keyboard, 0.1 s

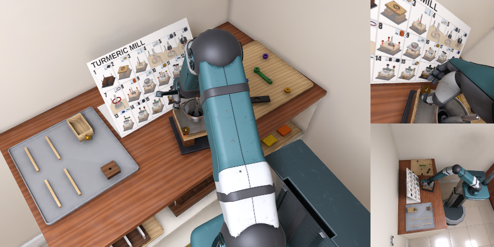R -42 907 817, -17 98 1, 1 -1 100, 35, tips 15 22 124, 24 72 125, 6 72 125. Base. Camera 1029, -1 78 62, 100 1 0

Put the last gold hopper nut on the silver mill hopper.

> a1 r12 q2 l2
